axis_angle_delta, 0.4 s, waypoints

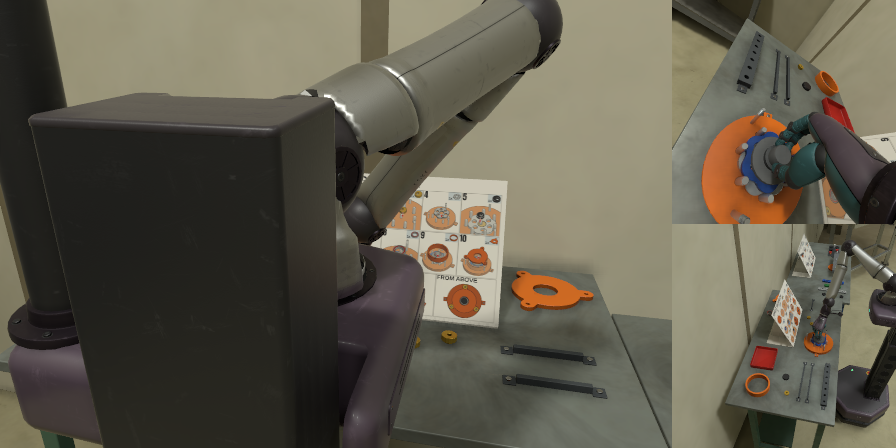R 428 137 83, 0 -1 -100, 30 95 -1, 23, tips 14 27 124, 24 64 126, 6 65 125, -10 42 56, -22 42 51. Base. Camera -351 -159 586, 89 27 -36, 28 -96 -1

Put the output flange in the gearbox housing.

position: -0.1 0.0 1.1; rotation: 0.81 -0.32 -0.48 0.1; gripper: 0.8; thumb: 0.4 2.8 -1.0; index: -0.3 -1.5 -0.5; middle: 0.0 -1.3 -0.5; ring: 0.0 0.0 0.0; little: 0.1 -0.1 0.1
base: 0.0 0.0 0.0
